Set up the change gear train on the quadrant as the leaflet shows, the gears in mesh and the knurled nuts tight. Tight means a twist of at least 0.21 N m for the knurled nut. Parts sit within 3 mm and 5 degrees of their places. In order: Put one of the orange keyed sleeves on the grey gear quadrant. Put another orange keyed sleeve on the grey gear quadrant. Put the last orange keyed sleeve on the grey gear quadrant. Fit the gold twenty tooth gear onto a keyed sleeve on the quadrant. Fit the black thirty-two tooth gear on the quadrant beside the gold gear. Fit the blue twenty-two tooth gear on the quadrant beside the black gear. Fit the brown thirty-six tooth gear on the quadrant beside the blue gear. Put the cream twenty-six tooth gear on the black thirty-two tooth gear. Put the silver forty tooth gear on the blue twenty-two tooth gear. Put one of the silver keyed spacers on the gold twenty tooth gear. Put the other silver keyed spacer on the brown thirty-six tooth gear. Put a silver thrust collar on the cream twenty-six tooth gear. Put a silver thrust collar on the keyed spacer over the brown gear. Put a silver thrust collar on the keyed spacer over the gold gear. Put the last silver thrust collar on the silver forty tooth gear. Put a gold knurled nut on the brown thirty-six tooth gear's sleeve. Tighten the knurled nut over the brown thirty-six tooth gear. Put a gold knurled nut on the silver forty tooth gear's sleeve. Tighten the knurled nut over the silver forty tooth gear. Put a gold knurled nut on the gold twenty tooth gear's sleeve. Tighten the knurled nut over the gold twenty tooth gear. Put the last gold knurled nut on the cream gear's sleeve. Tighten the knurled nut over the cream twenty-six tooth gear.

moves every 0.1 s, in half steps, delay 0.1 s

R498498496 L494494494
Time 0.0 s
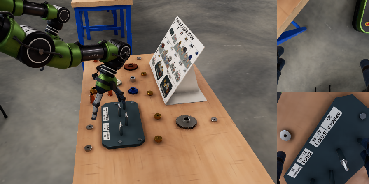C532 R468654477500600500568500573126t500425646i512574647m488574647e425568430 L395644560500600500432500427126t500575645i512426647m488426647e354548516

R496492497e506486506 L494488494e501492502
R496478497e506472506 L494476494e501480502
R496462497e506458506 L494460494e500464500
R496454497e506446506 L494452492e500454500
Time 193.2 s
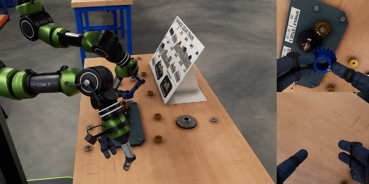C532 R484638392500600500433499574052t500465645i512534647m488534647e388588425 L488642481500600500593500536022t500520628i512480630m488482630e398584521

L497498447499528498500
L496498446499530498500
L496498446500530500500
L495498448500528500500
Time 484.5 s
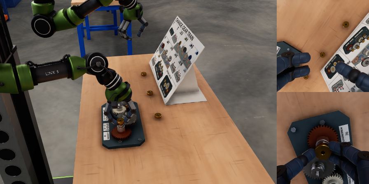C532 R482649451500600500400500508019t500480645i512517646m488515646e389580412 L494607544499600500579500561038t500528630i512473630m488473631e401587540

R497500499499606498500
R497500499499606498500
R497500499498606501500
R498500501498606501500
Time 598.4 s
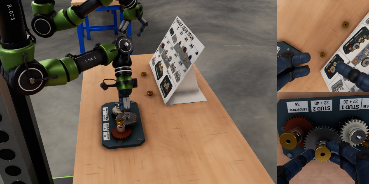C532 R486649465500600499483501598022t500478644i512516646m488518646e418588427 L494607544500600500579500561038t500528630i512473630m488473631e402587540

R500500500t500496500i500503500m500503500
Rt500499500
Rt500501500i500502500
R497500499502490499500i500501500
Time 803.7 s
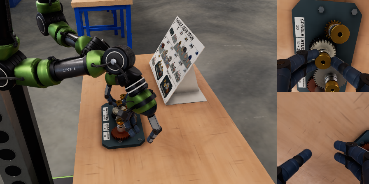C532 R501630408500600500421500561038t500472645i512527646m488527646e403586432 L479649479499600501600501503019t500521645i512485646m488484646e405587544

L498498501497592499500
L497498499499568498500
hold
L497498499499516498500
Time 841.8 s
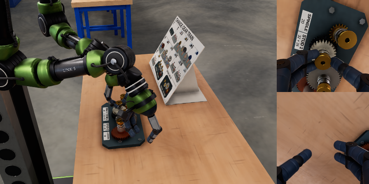C532 R501630408500600500421500561038t500472645i512527646m488527646e403586432 L479650480499600500595501532018t500520644i512486646m488484646e408588540

L499496498499550498500
L497496499499548498500
L497496499499548498500
L497496499499548498500t500481492
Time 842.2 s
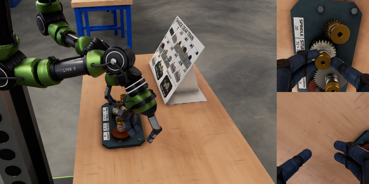C532 R501630408500600500421500561038t500472645i512527646m488527646e403586432 L479650479500600501600500505018t500520644i512486646m488485646e405588543

L497498499499550498500t500479491i500516493m500519492
L497498499500550500500
L497498499500548500500
L499496498499534498500
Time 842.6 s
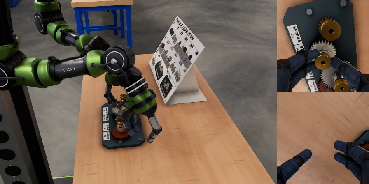C532 R501630408500600500421500561038t500472645i512527646m488527646e403586432 L479650479500600501598501478018t500520644i512486646m488485646e403587546

Lt500476489i500518492m500521491
Lt500474488i500521491m500523490
Lt500473486i500522490m500525488
hold
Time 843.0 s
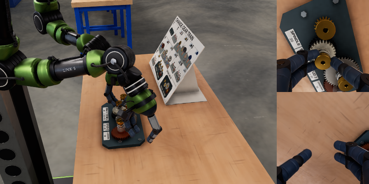C532 R501630408500600500421500561038t500472645i512527646m488527646e403586432 L479650479500600500594500467017t500520644i512486646m488485646e401587547

L497498499500500500500
hold
Lt500479491i500517493m500519492
Lt500493498i500506498m500507498
Lt500501500i500499500m500499500
Lt500502500i500498500m500498500
L497498499t500503500i500497500m500497500
Lt500503500i500497500m500497500
hold
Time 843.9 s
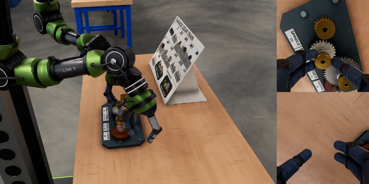C532 R501630408500600500421500561038t500472645i512527646m488527646e403586432 L479650479500600500594500467024t500523644i512482646m488482647e401587547

Lt500500499i500498500
Lt500497500
Lt500498500i500496500m500496500
L498500501500496500500t500501501i500496500
L496500502500470500500
L496500502500442500500
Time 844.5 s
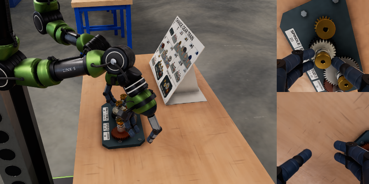C532 R501630408500600500421500561038t500472645i512527646m488527646e403586432 L479650479500600500595500468029t500523644i512477646m488477647e401587547

L497498499500418500500i500499500m500499500
L500498500500406500500
L499498498500402500500t500501501
L500498500500402500500
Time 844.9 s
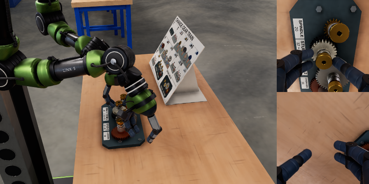C532 R501630408500600500421500561038t500472645i512527646m488527646e403586432 L478650479499600500599501510032t500525645i512476646m488476647e405587544

L500498500502402499500
L500498500502406499500
L497498499502430499500
hold
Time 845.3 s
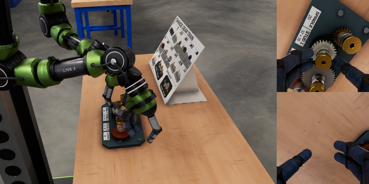C532 R501630408500600500421500561038t500472645i512527646m488527646e403586432 L478650479499600499581501559033t500526646i512476646m488476647e410588538

hold
hold
hold
hold
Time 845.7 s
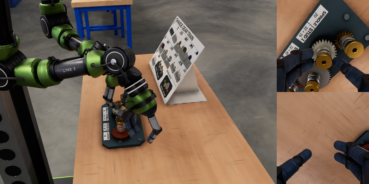C532 R501630408500600500421500561038t500472645i512527646m488527646e403586432 L478650479500600500574500568033t500526646i512476646m488476647e412588535

Lt500495500i500504500m500505500
Lt500494500i500505500
Lt500494500m500505500
Lt500500499i500505500m500505500
Li500505500m500505500
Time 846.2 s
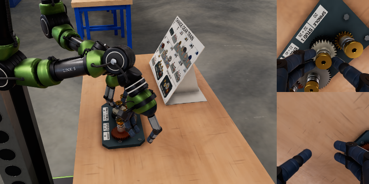C532 R501630408500600500421500561038t500472645i512527646m488527646e403586432 L478650479500600500574500568025t500522646i512480646m488481647e412588535

Li500505500m500505500
Li500505500m500506500
Li500505500m500501500
L499500503500502500500i500501500m500502499
L499498503500514500500t500487496i500508497m500510496
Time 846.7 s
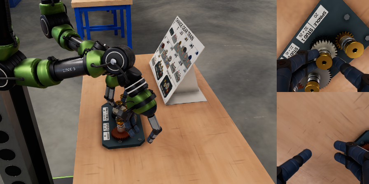C532 R501630408500600500421500561038t500472645i512527646m488527646e403586432 L478650479499600500574500568022t500524645i512486647m488485647e412588535

L501498502500528500500t500477490i500516492m500518492
L501498502499540498500t500478491
L498498501499546498500t500479491i500517492m500519492
L500496500499550498500
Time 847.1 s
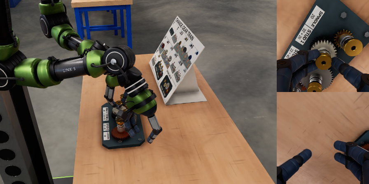C532 R501630408500600500421500561038t500472645i512527646m488527646e403586432 L478650479499600500581501559018t500521644i512486646m488486647e411588537

L500496500499550498500
L500496500500550500500
L500498500499550498500
L500498500499550498500
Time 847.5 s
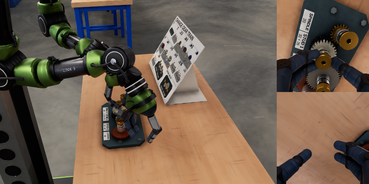C532 R501630408500600500421500561038t500472645i512527646m488527646e403586432 L478650479499600500594501535018t500521644i512487646m488486647e408588540

L500498500499550498500t500476490i500520491m500521490
L500498500499550498500t500474488i500522490m500523489
L500498500499548498500t500472487i500524489m500525488
L500498500499548498500
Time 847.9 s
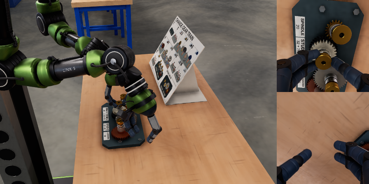C532 R501630408500600500421500561038t500472645i512527646m488527646e403586432 L479650479499600500600501508018t500521644i512487646m488486646e405587544

L500498500499550498500
L499498498499550498500i500524488
L499498498499548498500
L500498500499534498500
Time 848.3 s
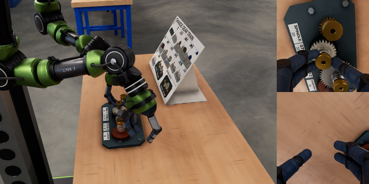C532 R501630408500600500421500561038t500472645i512527646m488527646e403586432 L479650479499600500598501482017t500521644i512486646m488486646e403587546

L500498500499520498500
hold
hold
hold
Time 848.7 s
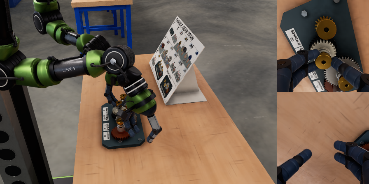C532 R501630408500600500421500561038t500472645i512527646m488527646e403586432 L479650479500600500595500468017t500521644i512486646m488487646e401587547

hold
Lt500479491i500519492m500518492
Lt500493498i500507498m500506498
Lt500501500i500499500m500499500
Lt500502500i500498500m500498500
Lt500503500i500498500m500498500
Lt500504500i500498499m500497499
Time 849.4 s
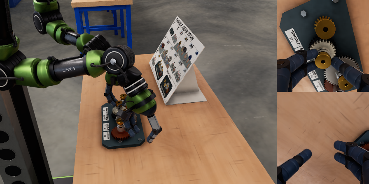C532 R501630408500600500421500561038t500472645i512527646m488527646e403586432 L479650479500600500594500467022t500522644i512483647m488484647e401587547

L498500501t500505500i500493499m500491499
Lt500502500i500492499m500490499
Lt500500501i500494500m500493500
Li500498500m500498500
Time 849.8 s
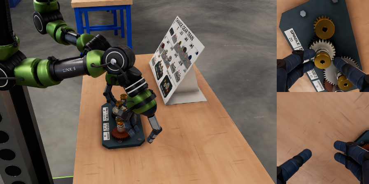C532 R501630408500600500421500561038t500472645i512527646m488527646e403586432 L479650479500600500594500467032t500527644i512477646m488477646e401587547

hold
hold
L498500501500496500500
L498500501501470502500
L497498499501442502500
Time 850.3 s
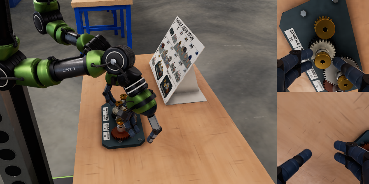C532 R501630408500600500421500561038t500472645i512527646m488527646e403586432 L479650479500600500595500468034t500526645i512475646m488475646e401587547

L497498499500418500500
L499498498502406499500
L501498497502402499500
L502498499502400499500
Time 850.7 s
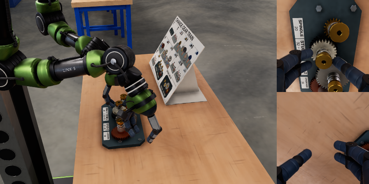C532 R501630408500600500421500561038t500472645i512527646m488527646e403586432 L478650479499600500599501510034t500526645i512475646m488475646e405587544

L502498499502400499500
L500498500502406499500
L498498501502432499500
L498498501
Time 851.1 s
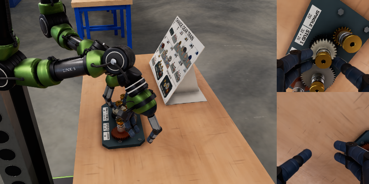C532 R501630408500600500421500561038t500472645i512527646m488527646e403586432 L479650479499600500581501559034t500526645i512475646m488475646e410588537

hold
L498498501500494500500
hold
hold
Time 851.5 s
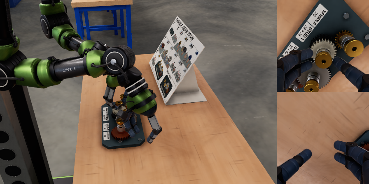C532 R501630408500600500421500561038t500472645i512527646m488527646e403586432 L479650479500600500574500568034t500526645i512475646m488475646e412588535

hold
Lt500496500i500503500m500503500
Lt500495500i500504500m500504500
hold
Lt500500501i500504500m500504500
